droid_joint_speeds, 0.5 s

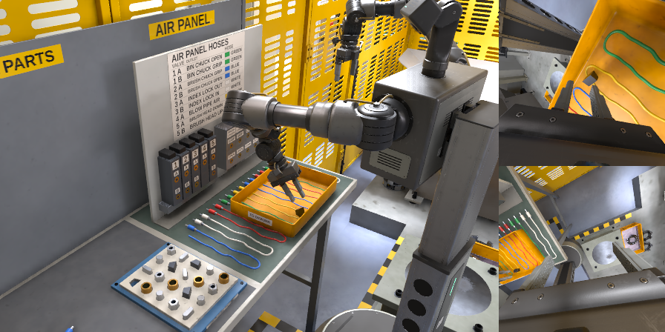R joints 129 36 -132 86 -75 32 132, 564 -386 366, 0 0 -100, 0 -100 0, 110. L joints 88 22 -125 100 -50 27 105, 369 148 77, -53 -21 -82, 72 40 -57, 32. Torso joints 854. Base. Camera -390 1188 936, 60 -62 -50, -71 -70 2

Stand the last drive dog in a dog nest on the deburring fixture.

[0.00, 0.00, 0.00, 0.00, 0.00, 0.00, 0.00, 0.00, -0.09, 0.32, 0.03, 0.15, 0.32, -0.27, -1.12, 0.71, 0.001, 0.000, 0.000, 0.000]
